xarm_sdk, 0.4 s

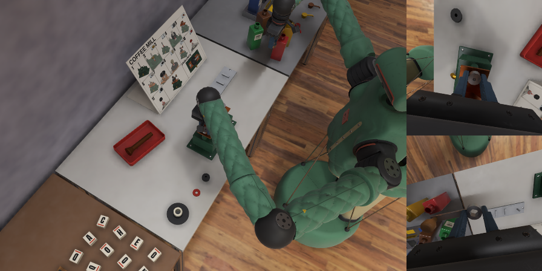R 509 -303 242, 0 0 -100, 38 93 0, 33. L 741 135 142, 0 0 -100, 92 -39 0, 26. Camera 691 897 1384, 4 -51 -86, -99 -15 4
right.set_servo_cartesian([508.9, -302.9, 241.7, 179.9, -0.1, 158.0])
right.set_gripper_position(259)
left.set_servo_cartesian([740.7, 135.0, 142.1, -179.8, -0.2, 67.3])
left.set_gripper_position(202)

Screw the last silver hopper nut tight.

right.set_servo_cartesian([508.8, -302.9, 242.0, 180.0, -0.1, 158.0])
right.set_gripper_position(3)
left.set_servo_cartesian([741.3, 135.1, 140.8, -179.8, -0.2, 30.5])
left.set_gripper_position(0)
